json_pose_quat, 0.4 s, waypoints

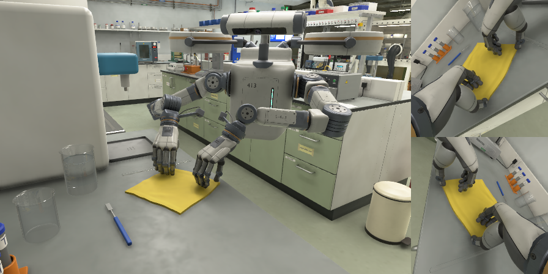R 408 -245 17, 3 1 -100, 98 21 3, 36, tips 15 21 124, 21 72 126, 4 72 125, -12 73 122, -28 75 109. L 454 -108 17, 3 -3 -100, -67 74 -4, 35, tips 15 -22 124, 21 -72 125, 4 -72 125, -12 -73 122, -27 -75 109. Camera 1181 73 402, -92 -24 -32, -26 97 1
{"right": {"position": [0.408, -0.245, 0.017], "rotation": [0.010, 0.627, 0.778, 0.013], "gripper": 0.036, "thumb": [0.015, 0.021, 0.124], "index": [0.021, 0.072, 0.126], "middle": [0.004, 0.072, 0.125], "ring": [-0.012, 0.073, 0.122], "little": [-0.028, 0.075, 0.109]}, "left": {"position": [0.454, -0.108, 0.017], "rotation": [0.010, -0.359, 0.933, -0.019], "gripper": 0.035, "thumb": [0.015, -0.022, 0.124], "index": [0.021, -0.072, 0.125], "middle": [0.004, -0.072, 0.125], "ring": [-0.012, -0.073, 0.122], "little": [-0.027, -0.075, 0.109]}}

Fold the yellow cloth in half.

{"right": {"position": [0.408, -0.246, 0.014], "rotation": [0.009, 0.627, 0.779, 0.013], "gripper": 0.026, "thumb": [0.015, 0.026, 0.124], "index": [0.021, 0.066, 0.126], "middle": [0.004, 0.068, 0.125], "ring": [-0.012, 0.066, 0.122], "little": [-0.028, 0.071, 0.109]}, "left": {"position": [0.454, -0.108, 0.015], "rotation": [0.006, -0.359, 0.933, -0.016], "gripper": 0.025, "thumb": [0.015, -0.027, 0.125], "index": [0.021, -0.068, 0.125], "middle": [0.004, -0.067, 0.125], "ring": [-0.012, -0.068, 0.122], "little": [-0.027, -0.071, 0.109]}}
